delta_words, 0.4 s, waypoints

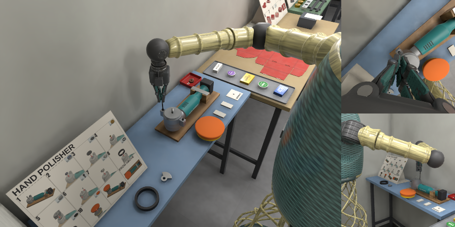R -71 735 848, -1 100 0, 100 1 -6, 4. Base. Camera 929, -3 71 71, 100 4 0

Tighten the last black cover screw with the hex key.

R right 1 down 1 near 2 tipaway 2 ccw 2 tipright 1 close 4
